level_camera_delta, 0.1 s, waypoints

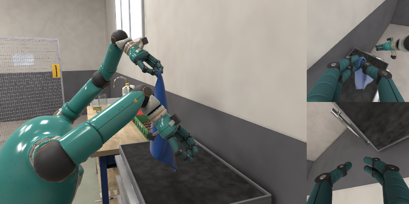R 109 293 639, 62 77 -15, 34 -9 93, 27, tips 0 -23 145, 12 22 146, -12 22 146. L 17 56 894, 68 62 -39, -62 20 -76, 0, tips 0 8 146, 12 -5 147, -12 -1 147. Camera 1469, 0 19 98, 100 2 0

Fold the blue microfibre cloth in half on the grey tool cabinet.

R500500500500500500501t500500500i500500500m500500500 L500499501500499500500t500476487i500519490m500519490
